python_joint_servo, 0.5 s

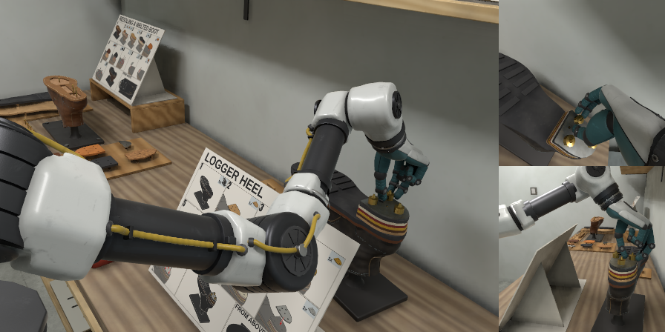R joints 41 43 70 15 -83 29, 522 -624 237, -1 0 -100, 68 -74 0, 19, tips 15 30 124, 24 63 125, 6 63 125, -10 43 56, -22 42 51. Torso joints 405. Base. Camera -270 -427 658, 89 9 -44, 12 -99 4
arm.servo_j([0.717, 0.750, 1.218, 0.268, -1.446, 0.509])
arm.gripper.move(0.019)
arm.move_thumb(0.015, 0.030, 0.124)
arm.move_index(0.024, 0.063, 0.125)
arm.move_middle(0.006, 0.063, 0.125)
arm.move_ring(-0.010, 0.043, 0.056)
arm.move_little(-0.022, 0.042, 0.051)
torso.move(0.405)
base.move(0.000, 0.000, 0.000)

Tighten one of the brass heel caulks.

arm.servo_j([0.843, 0.880, 0.998, 0.895, -1.397, -0.474])
arm.gripper.move(0.021)
arm.move_thumb(0.015, 0.029, 0.124)
arm.move_index(0.024, 0.064, 0.125)
arm.move_middle(0.006, 0.064, 0.125)
arm.move_ring(-0.010, 0.041, 0.063)
arm.move_little(-0.021, 0.040, 0.057)
